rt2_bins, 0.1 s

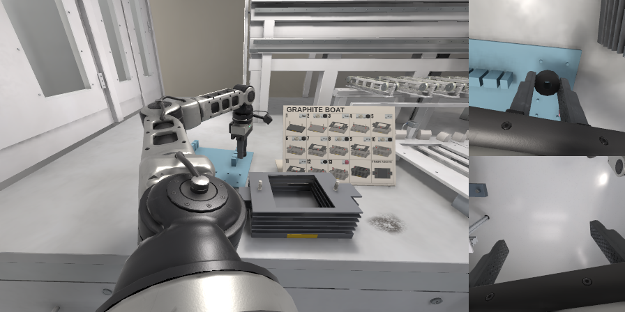R 160 -554 1023, 0 0 -100, 0 100 0, 110. L 231 693 941, 0 1 -100, -54 -84 -1, 30. Base. Head 77 28. Camera 61 89 1259, 20 86 -47, 97 -23 0

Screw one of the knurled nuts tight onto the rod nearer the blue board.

0 128 128 128 128 128 128 0 128 112 136 128 128 129 255 128 128 128 128 128
